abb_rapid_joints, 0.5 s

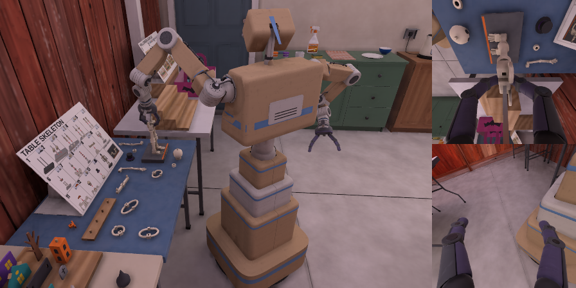R joints -37 81 -29 118 -62 14 71, -113 -325 54, -65 56 -51, 74 62 -26, 126, tips 0 -74 146, 0 74 147. L joints 133 10 129 112 51 12 34, 379 447 193, 28 -17 -94, 53 85 0, 14, tips 0 16 146, 0 -14 146. Torso joints 437. Base. Camera -928 819 881, 74 -43 -53, -51 -86 -1
T_ROB_R: MoveAbsJ [-37.1,80.7,-29.5,118.1,-62.4,14.0,71.1], vmax, fine, tool0;
T_ROB_R: g_MoveTo 126.1;
T_ROB_R: Set_thumb [0.0,-74.4,146.1];
T_ROB_R: Set_index [0.0,73.7,146.7];
T_ROB_L: MoveAbsJ [132.6,10.3,128.9,111.9,51.5,11.9,33.6], vmax, fine, tool0;
T_ROB_L: g_MoveTo 13.9;
T_ROB_L: Set_thumb [0.0,16.5,145.6];
T_ROB_L: Set_index [0.0,-14.1,146.3];
Set_torso [436.9];
Set_base [0.0,0.0,0.0];

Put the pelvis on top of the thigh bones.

T_ROB_R: Set_index [0.0,73.6,146.8];
T_ROB_L: MoveAbsJ [131.8,10.6,129.3,111.9,51.3,11.1,33.4], vmax, fine, tool0;
T_ROB_L: g_MoveTo 21.2;
T_ROB_L: Set_thumb [0.0,21.2,145.5];
T_ROB_L: Set_index [0.0,-18.7,146.4];
Set_base [0.3,0.1,0.0];
